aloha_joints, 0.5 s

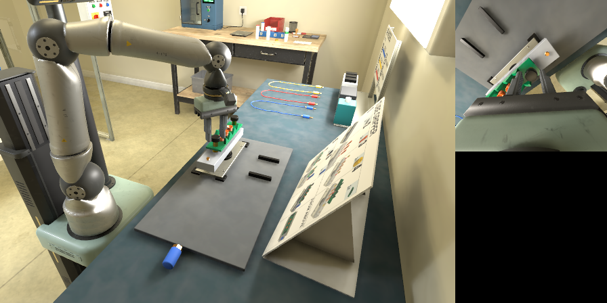R joints -27 -1 7 103 0 78 -109, 365 217 126, 0 0 -100, -60 -80 0, 36. Torso joints 319. Camera 662 -438 529, -31 78 -54, 92 38 2
[-0.467, -0.015, 0.120, 1.801, 0.001, 1.360, -1.910, 0.32, 0.319]

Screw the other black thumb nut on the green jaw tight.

[-0.470, -0.016, 0.120, 1.802, -0.003, 1.358, -2.891, 0.32, 0.319]
